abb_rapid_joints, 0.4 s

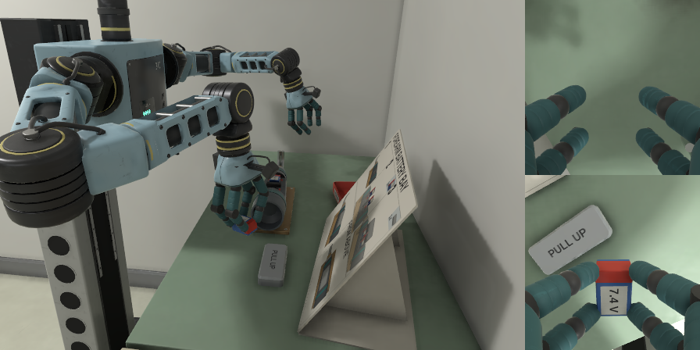R joints 62 68 -63 135 -102 94 6, 372 -213 926, 11 3 -99, -53 -85 -8, 20, tips 19 -17 130, 19 20 130, -19 19 131, -19 -17 131. L joints 65 81 -62 118 -112 82 -92, 483 378 959, 37 14 -92, -56 -76 -34, 37, tips 18 27 131, 19 -27 131, -19 -27 131, -19 27 131. Torso joints 668. Base. Camera 484 -843 1269, -11 92 -37, 99 13 1
T_ROB_R: MoveAbsJ [61.6,67.6,-62.5,134.9,-101.8,93.5,5.9], vmax, fine, tool0;
T_ROB_R: g_MoveTo 20.2;
T_ROB_R: Set_thumb [18.6,-16.9,129.6];
T_ROB_R: Set_index [18.6,19.6,130.3];
T_ROB_R: Set_middle [-18.6,19.1,130.8];
T_ROB_R: Set_ring [-18.6,-17.3,130.5];
T_ROB_L: MoveAbsJ [64.8,80.8,-62.0,118.0,-111.6,81.8,-91.6], vmax, fine, tool0;
T_ROB_L: g_MoveTo 37.5;
T_ROB_L: Set_thumb [18.3,26.6,130.7];
T_ROB_L: Set_index [18.6,-27.1,131.2];
T_ROB_L: Set_middle [-18.6,-27.0,131.0];
T_ROB_L: Set_ring [-18.6,26.8,130.9];
Set_torso [668.0];
Set_base [0.0,0.0,0.0];

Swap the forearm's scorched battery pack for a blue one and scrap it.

T_ROB_R: MoveAbsJ [66.4,52.2,-65.6,133.1,-104.9,98.6,-11.9], vmax, fine, tool0;
T_ROB_R: g_MoveTo 5.5;
T_ROB_R: Set_thumb [18.6,6.8,117.7];
T_ROB_R: Set_index [18.6,-16.3,109.7];
T_ROB_R: Set_middle [-18.6,-18.0,109.2];
T_ROB_R: Set_ring [-18.6,18.6,108.4];
T_ROB_L: MoveAbsJ [64.2,88.3,-61.2,121.0,-108.6,80.0,-94.7], vmax, fine, tool0;
T_ROB_L: g_MoveTo 38.1;
T_ROB_L: Set_thumb [18.4,26.6,130.6];
T_ROB_L: Set_index [18.6,-26.9,131.2];
T_ROB_L: Set_middle [-18.6,-27.7,131.0];
T_ROB_L: Set_ring [-18.6,27.7,130.8];
Set_base [-0.1,-0.1,0.0];
